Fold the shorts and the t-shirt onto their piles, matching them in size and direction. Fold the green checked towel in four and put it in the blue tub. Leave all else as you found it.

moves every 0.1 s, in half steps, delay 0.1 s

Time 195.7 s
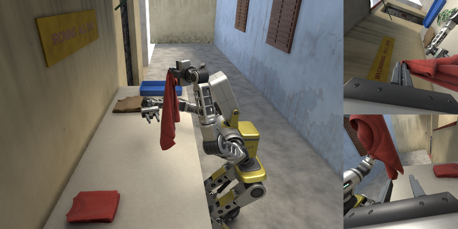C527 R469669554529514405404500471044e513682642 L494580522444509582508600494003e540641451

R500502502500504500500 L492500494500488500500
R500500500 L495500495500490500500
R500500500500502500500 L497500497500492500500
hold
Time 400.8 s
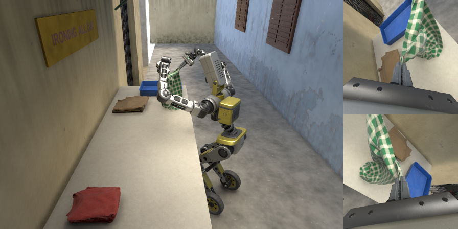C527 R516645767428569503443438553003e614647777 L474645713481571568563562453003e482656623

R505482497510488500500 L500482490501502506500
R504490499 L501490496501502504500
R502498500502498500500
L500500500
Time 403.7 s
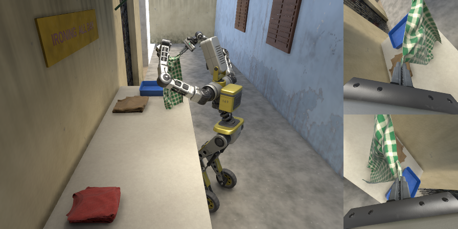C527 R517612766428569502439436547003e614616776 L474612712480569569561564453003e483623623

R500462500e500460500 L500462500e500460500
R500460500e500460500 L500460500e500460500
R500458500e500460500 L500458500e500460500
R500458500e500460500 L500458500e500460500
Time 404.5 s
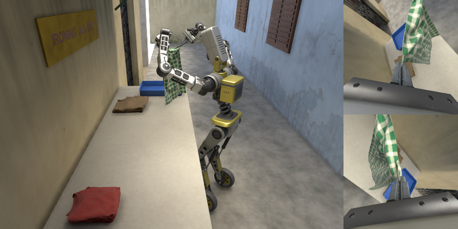C527 R517595766428569502439436547003e614600776 L474595712480569569560564453003e483608623

R500460500e500460500 L500460500e500460500
R500462500e500460500 L500462500e500460500
R502466500e502464501 L500466500e500464498
R502474500e505468505 L500474500e497470495
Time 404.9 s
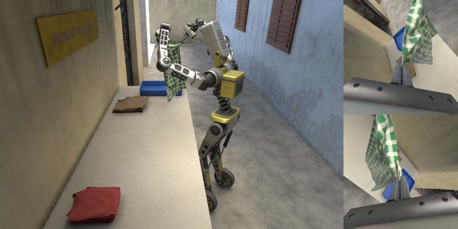C527 R517586766428569502439436547003e614589776 L474586712480569569560564453003e483597623

R500484500e503478503 L500484500e497480495
hold
hold
hold
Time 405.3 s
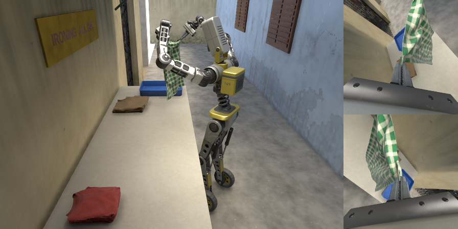C527 R517583766428569502439436547003e614586777 L474583712480569569560564453003e483594622

R500496500
hold
hold
hold
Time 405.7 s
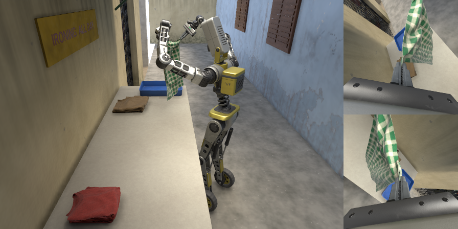C527 R517583766428569502439436547003e614586777 L474583712480569569560564453003e483594622

hold
hold
hold
hold
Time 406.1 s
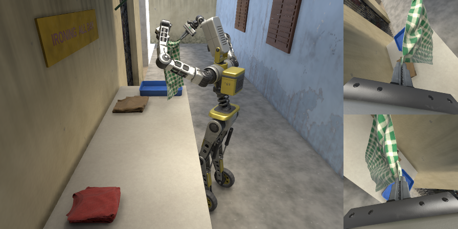C527 R517583766428569502439436547003e614586776 L474583712480569569560564453003e483594622

hold
hold
hold
B500500503
B500500512
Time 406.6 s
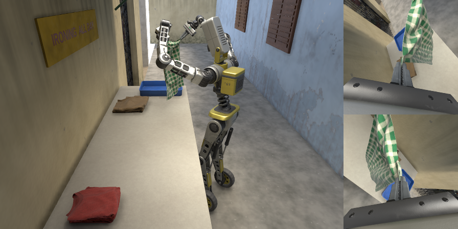C527 R517583766428569502439436547003e614586777 L474583712480569569561564453003e483594622

R500500500 B501500525
R498500499 L499500496 B502500537
B502500548
R498500499 B502500557
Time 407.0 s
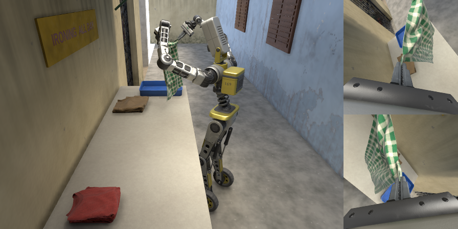C527 R508583760428569496436436541003e601586778 L470583702474569567564564459003e487594610

L500498498 B502500564
B503500570
R500500498 L500500498 B503500574
L500500498 B503500575
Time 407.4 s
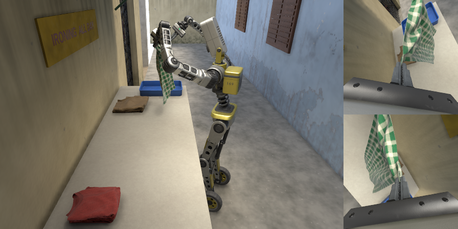C527 R491583743430569483429436529003e582586778 L464583680463569562571564470003e496594595

L500500498500498500500 B503501574
B503501572
B502500567
B502500560
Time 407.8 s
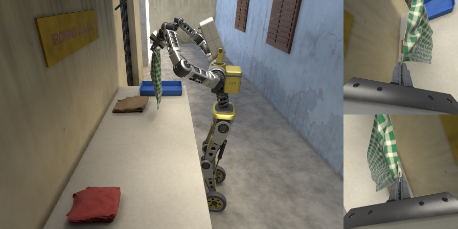C527 R472583715436569466424436510003e549586771 L463583646448569550576564490003e517594571

L503498503 B502500551
R500498502 B502500542
B501500531
L499500502 B500500518
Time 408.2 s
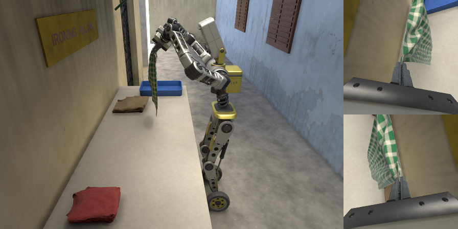C527 R465583697442569457423436499003e534586765 L466583628441569541577564501003e530594562

R503500503 B500500506
L499500504
hold
L500500500
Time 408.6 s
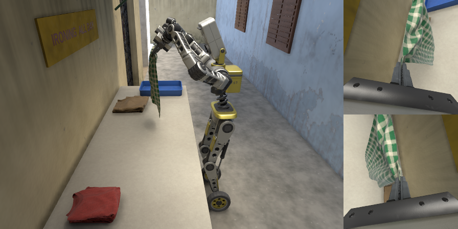C527 R465583695443569456424436498003e534586764 L467583626440569540577564503003e530594562

hold
L502498500500502500500
hold
hold
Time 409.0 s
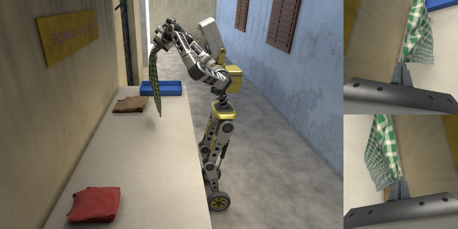C527 R465583695443569456424436498003e534586764 L467583626441569541577564502003e530594562

hold
hold
hold
hold
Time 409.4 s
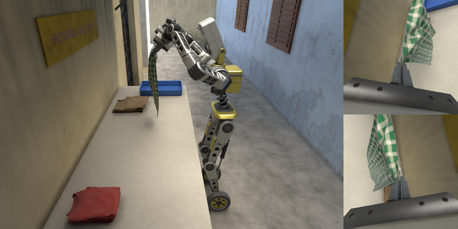C527 R465583695443569456424436498003e533586764 L467583626441570541577564502003e530594562

hold
hold
hold
hold
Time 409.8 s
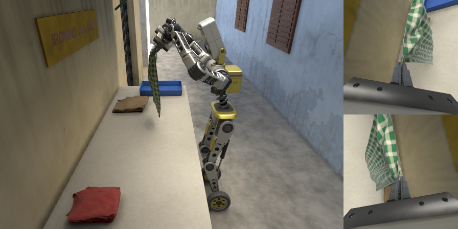C527 R465583694443569456424436498003e533586764 L467583626441570541577564502003e530594562

hold
hold
hold
hold
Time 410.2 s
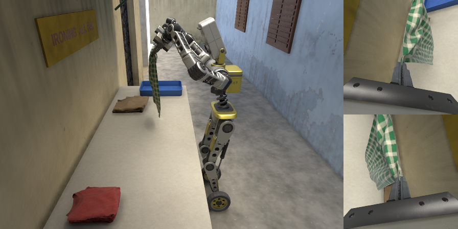C527 R465583694443569456424436498003e533586764 L467583626441570541577564502003e530594562

hold
hold
hold
hold
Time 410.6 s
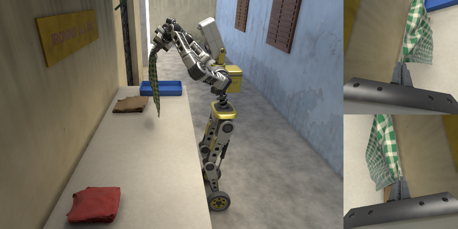C527 R465583694443569456424436498003e533586764 L467583626441570541577564502003e530594562

hold
hold
hold
hold
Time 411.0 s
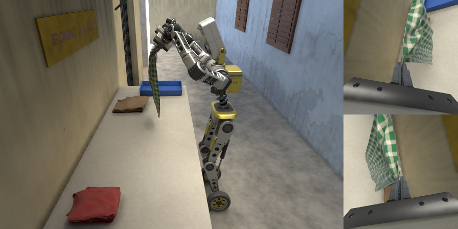C527 R465583694443569456424436498003e533586764 L467583626441570541577564502003e530594562

hold
hold
hold
hold
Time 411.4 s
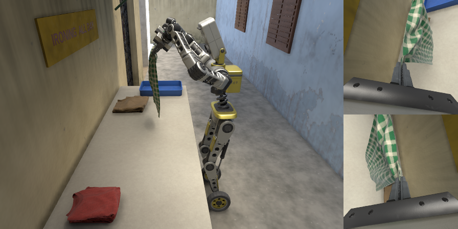C527 R465583694443569456424436498003e533586764 L467583626441570541577564502003e530594562

hold
hold
hold
hold
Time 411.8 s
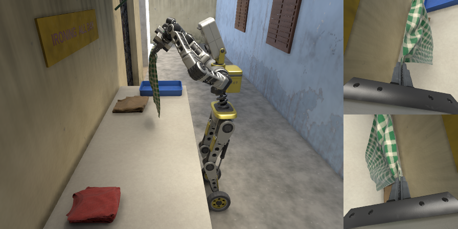C527 R465583695443569456424436498003e533586764 L467583626441570541577564502003e530594562

hold
hold
hold
R489504497501500504500 L489500497499500502500
R475508492501502506500 L476500493499498506500
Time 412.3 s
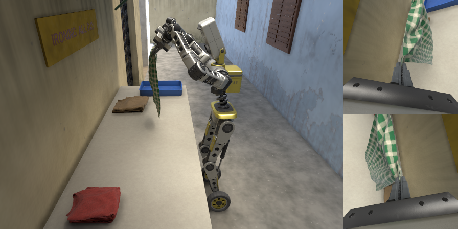C527 R465583694443569456424435498003e533586764 L466583626440569540576564502003e530594562

R461514485500502508500 L462502489498498511500
R450516481501502512500 L451502485497496513500
R441520479502502516500 L442504483497496515500
R436522481502502518500 L437506484498496517500
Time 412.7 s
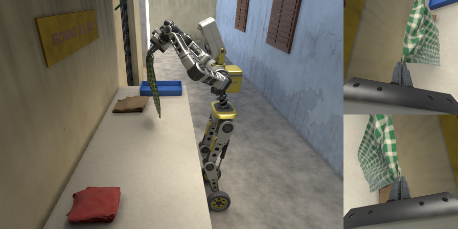C527 R455586691437565457429430498003e529588761 L457583623434565538571570502003e528596562

R434524481502504518500 L435506485498496517500
R434524481502504518500 L435506485498496517500
R434526483502502518500 L435506487496496517500
R435528487502502516500 L436508489496496517500
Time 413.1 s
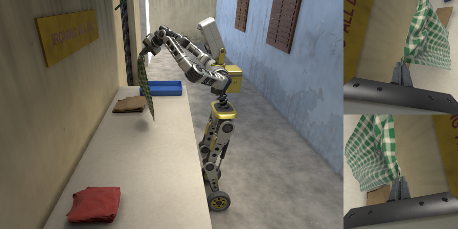C527 R441591687428557460439421498003e523591757 L443584619426557535562579502003e525599564

R434528491502504516500e481512482 L434508491498496519500
R433526494500504518500 L435510493498496519500
R435526493500502518500 L435510495498498519500
R436528497500500516500 L436510497498500519500
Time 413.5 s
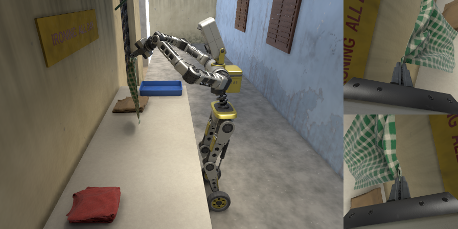C527 R428597685421549462448414498003e520593753 L430586618418548532552586502003e523601566

R436528499500500516500 L436512497498500519500
R436530499500502516500 L436514499498498519500
R436530497500500516500 L436516499500498518500
R436530497500500516500 L436516497500500518500
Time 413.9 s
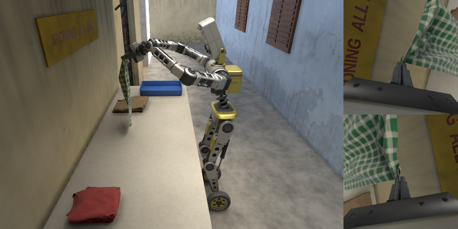C527 R411604684415537463460408498003e513601747 L414589617412536531538593501003e517607572

R436530499498500517500 L436518497500500518500
R438530499498500517500 L438520499500500518500
R442528500500500516500 L444518499500500516500
R450526498499500515500 L450516498499500515500
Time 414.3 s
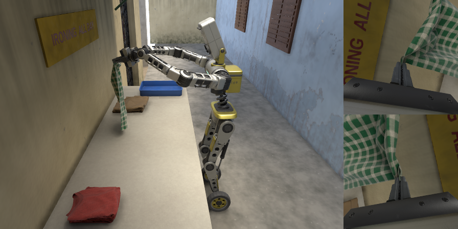C527 R397611683411526462472404499003e507609739 L400594617408524531525597501003e512611580

R461520499498500511500 L460512497499500513500
R473514500500502508500 L473510498500500508500
R486506501 L487504499
hold
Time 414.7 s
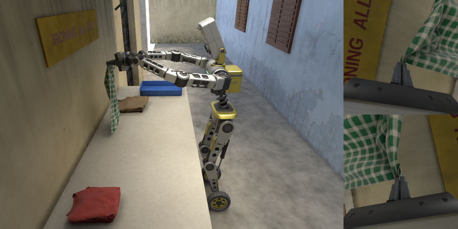C527 R390615683409520462479402499003e505613734 L392596616406517531518598501003e510613585

hold
hold
hold
L500500500
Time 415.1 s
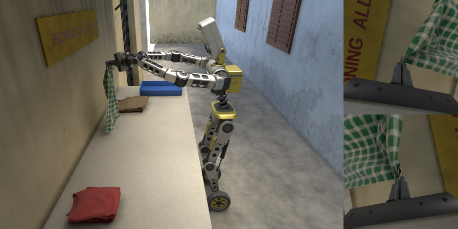C527 R389615683409519463479402499003e505613733 L392596616406517531518598501003e509613586

hold
hold
hold
hold
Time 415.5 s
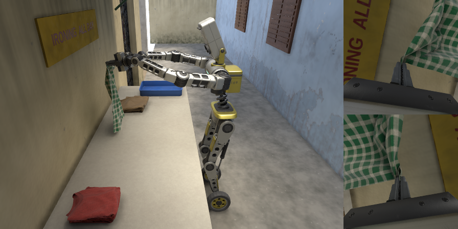C527 R389615683409519463479402499003e505613733 L392596616406517531518598501003e509613586

hold
hold
hold
hold
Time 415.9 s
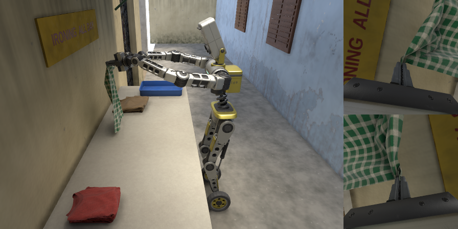C527 R389615683409519463479402499003e505613733 L392596616406517531518598501003e509613586

hold
hold
hold
hold
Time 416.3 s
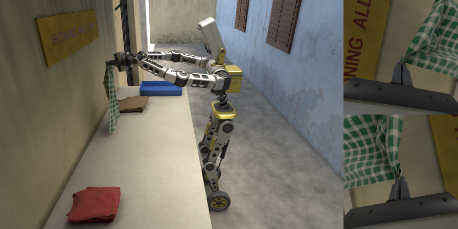C527 R389615683409519463479402499003e505613733 L392596616406517531518598501003e509613586

hold
hold
hold
hold
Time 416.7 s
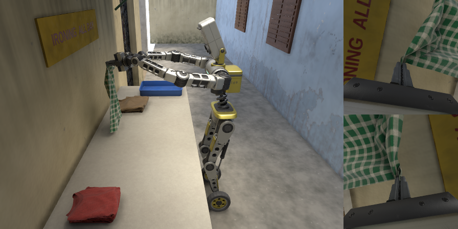C527 R389615683409519463479402499003e505613733 L392596616406517531518598501003e509613586

hold
hold
hold
hold
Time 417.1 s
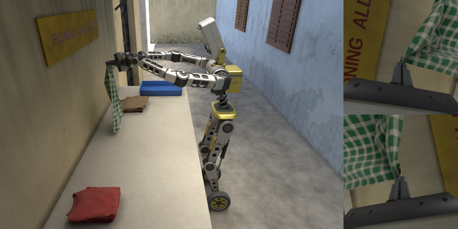C527 R389615683409519463479402499003e505613733 L392596616406517531518598501003e509613586

hold
hold
hold
hold
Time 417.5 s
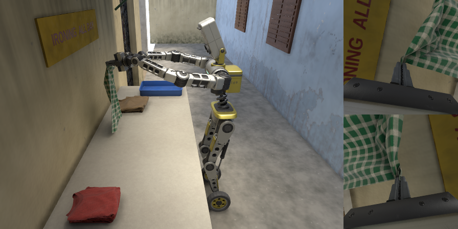C527 R389615683409519463479402499003e505613733 L392596616406517531518598501003e509613586

hold
hold
hold
hold
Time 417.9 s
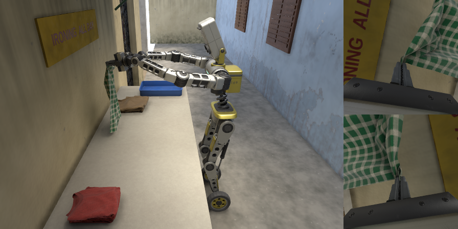C527 R389615683409519463479402499003e505613733 L392596616406517531518598501003e509613586

hold
hold
hold
hold
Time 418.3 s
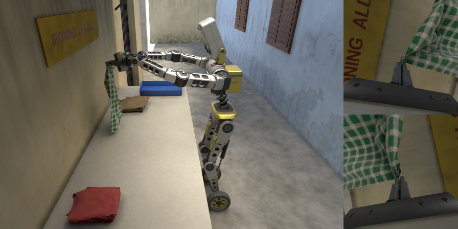C527 R389615683409519463479402499003e505613733 L392596616406517531518598501003e509613586

hold
hold
hold
hold
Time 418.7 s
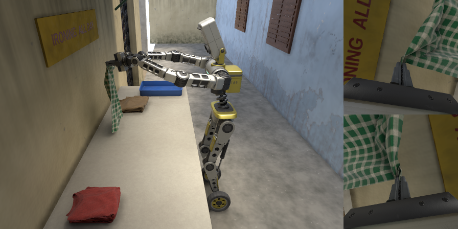C527 R389615683409519463479402499003e505613733 L392596616406517531518598501003e509613586

hold
hold
hold
hold
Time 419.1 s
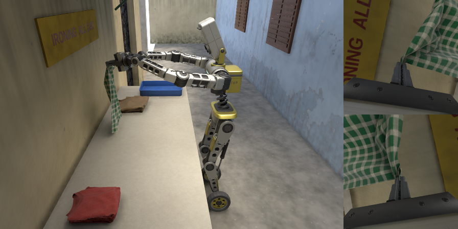C527 R389615683409519463479402499003e505613733 L392596616406517531518598501003e509613586

hold
hold
R500512498 L500512500
R500528498500500498500 L500528500
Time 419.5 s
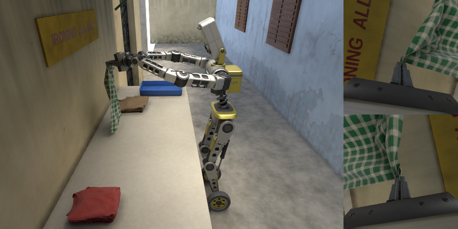C527 R389615683409519463479402499003e505614733 L392596616406517531518598501003e509613586

R500544500 L500546498500500498500
R504554501501498496500 L504554499499500496500
R523558503501498485500 L523556503502500489500
R546552501501500477500 L546552503502500481500
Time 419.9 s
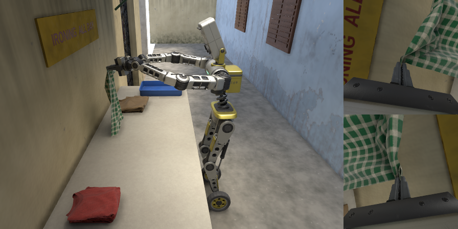C527 R390626683410523462476403499003e505617737 L393607616407519531520598501003e511619580

R562544501500502475500e518480551 L562544501501500479500
R568538502501500477500e521482553 L568540500499500480500
R566542502501500479500 L566542501500500482500
R563546503501500479500 L563548503502500481500
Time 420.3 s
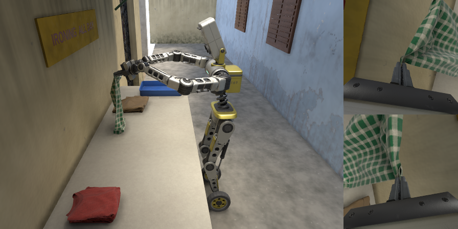C527 R404635684415538463459409499003e509614748 L406617616410532530534594501003e517621567

R560550502501500479500 L559550504502502481500
R558552500501500479500 L558550502500502482500
R558554500502498481500 L558552502500500484500e527504467
R558552502500498482500 L558554502500500484500
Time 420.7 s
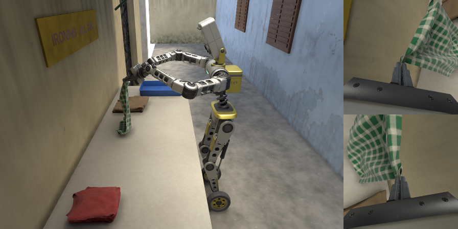C527 R417647684422551463446416498003e512616755 L420628617416544531547588502003e523623559

R558552502500500482500 L558552502502500481500
R558554502501500479500 L556554503502500481500
R556554503502500481500 L556554501500500484500
R556554501500500482500e510504516 L556554501500500484500
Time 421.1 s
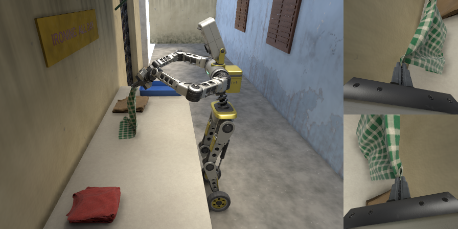C527 R430658685430562463435424498003e515618760 L432640618422554531558582502003e529626553

R556554501500500484500 L556552503500502484500
R556552501501500485500 L556552503500502484500
R556556503501500485500 L554552501500500484500
R556554503501500485500 L552550502501500485500
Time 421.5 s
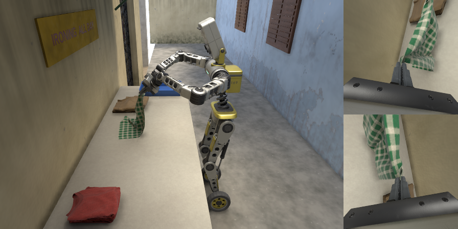C527 R441669685437569463427432498003e517620763 L443650618428562532566575502003e532628550

R556554503501500485500 L552552502501500485500
R556554501501500487500 L554552501500500484500
R556556501501500487500 L554554503500500484500
R554554501501498485500e506514507 L554554501501500485500
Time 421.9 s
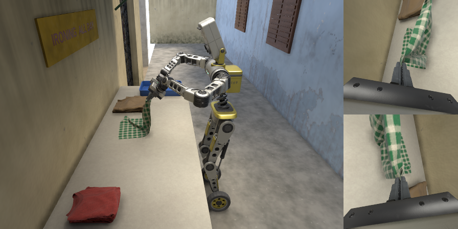C527 R455682686445576464420441497003e520625767 L457663619437571532575566503003e538631546

R554554501501500485500e504510507 L554554501500500484500
R554554501501500485500 L556552501502500483500
R552552502501500485500 L556554503502500483500
R550550502501500487500 L556554503500500484500
